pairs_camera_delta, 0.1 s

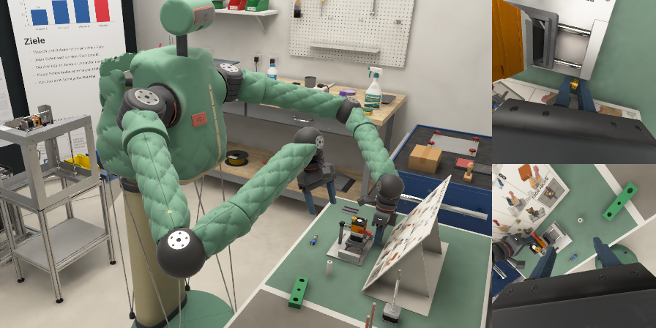R 235 127 1350, 25 92 30, -84 36 -40, 71. L 467 272 1558, -11 94 33, 51 -23 83, 15. Base. Camera 900, 1 -91 -41

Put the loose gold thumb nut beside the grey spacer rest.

R: position x=+0 y=+0 z=+0 | L: position x=+0 y=+0 z=-1 grip=-2 | base forward=+0 left=+0 turn_left=+0.0
